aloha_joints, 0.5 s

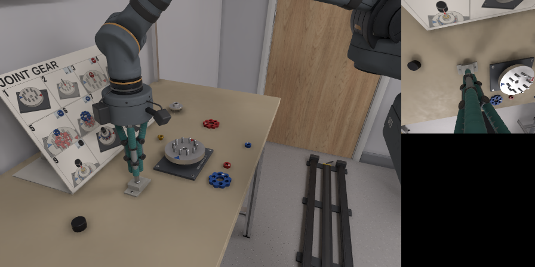R joints 36 -49 64 74 -12 49 -34, 630 11 57, 0 1 -100, 55 -83 -1, 6. Torso joints 881. Base. Camera 299 458 464, 31 -81 -50, -93 -37 2
[0.631, -0.855, 1.119, 1.288, -0.213, 0.856, -0.597, 0.04, 0.881, 0.000, 0.000, 0.000]

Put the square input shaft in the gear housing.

[0.633, -0.857, 1.062, 1.313, -0.224, 0.893, -0.607, 0.00, 0.881, 0.000, 0.000, 0.000]
